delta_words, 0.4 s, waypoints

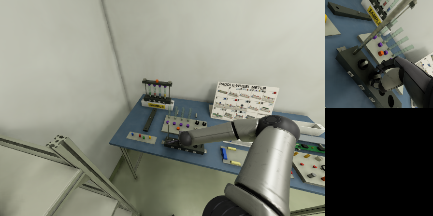R 114 605 390, 0 100 0, 15 0 99, 20, tips 13 23 104, 20 54 105, 5 56 105, -9 36 47. Base. Head -24 40. Camera 1508, 0 64 77, 100 0 0

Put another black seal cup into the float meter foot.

R down 3 away 1 close 15t502518494i499492497m500491496r500500500 B500500500
